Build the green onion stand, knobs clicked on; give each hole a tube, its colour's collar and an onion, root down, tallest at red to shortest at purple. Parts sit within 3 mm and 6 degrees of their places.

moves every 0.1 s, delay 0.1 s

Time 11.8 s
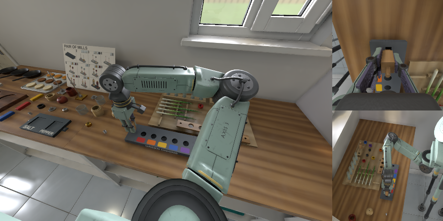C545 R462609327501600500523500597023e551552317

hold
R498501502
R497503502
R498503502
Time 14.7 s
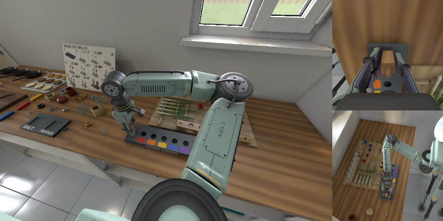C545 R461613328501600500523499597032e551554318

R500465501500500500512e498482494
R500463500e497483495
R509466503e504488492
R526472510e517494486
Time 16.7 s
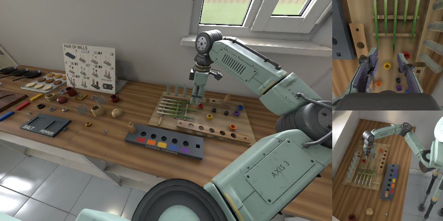C545 R545592362500600499524501597044e583553284

R549500521e500504502
R550500521e499503504
R549501521e497502507
R549501521e495502510
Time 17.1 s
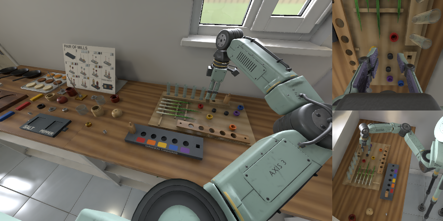C545 R566592371499600499524501597044e583555286

R548501521e492502514
R549501521e490503517
R546505520e488503520
R544510519e486505523
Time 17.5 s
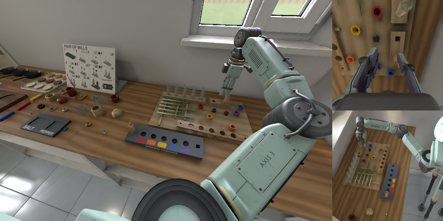C545 R584592378499600499524501597044e580556291

R531510515e487504518
R514506508e494503509
Re499501502
R499500501
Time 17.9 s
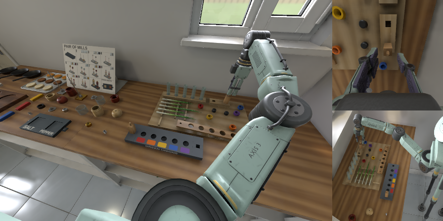C545 R595596383500600500524501597044e575558298

hold
R500508501
R501520500
R501530500
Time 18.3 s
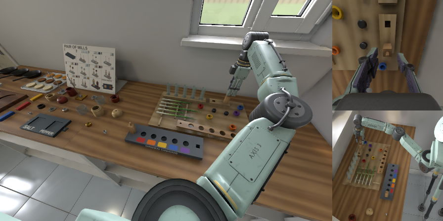C545 R596599383500600500524500597044e576560297

R500531500
R500528500
R500523500e505510495
R500516500e503504498
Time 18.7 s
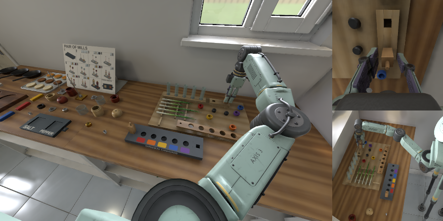C545 R596612383500600500524500597044e579566296

hold
R500501500
hold
R500500500500500500460
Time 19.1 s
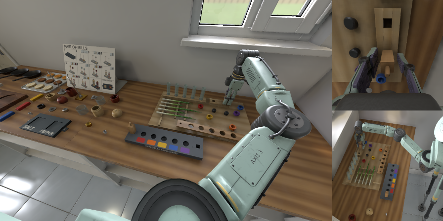C545 R596613383500600500524500597044e580566295

R500500500500500500460
R500500500500500500460
R500500500500500500460
hold
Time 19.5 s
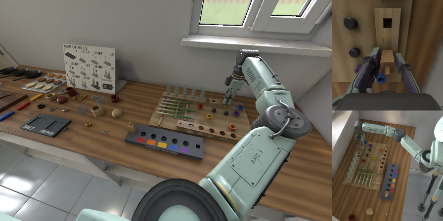C545 R596613383500600500524500597025e580566295

hold
hold
hold
hold
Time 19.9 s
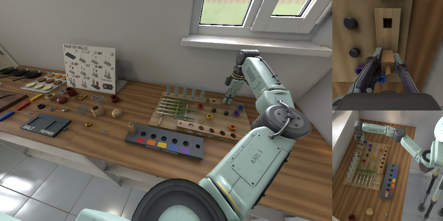C545 R596613383500600500524500597023e580566295

hold
hold
hold
R500483500
R498467497
